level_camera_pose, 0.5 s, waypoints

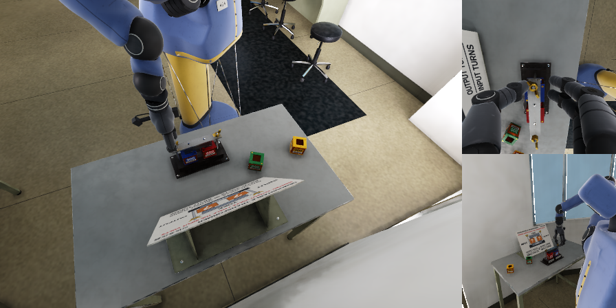R -196 627 450, 0 100 0, -33 0 94, 36, tips 0 -30 177, 15 28 178, -15 28 178. Base. Camera 783, 2 84 54, 100 -3 0
R451657362500600500467500594036t500500500i500500500m500500500 B500500500

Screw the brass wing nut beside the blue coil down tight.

R448657370500600500475500597035t500501499
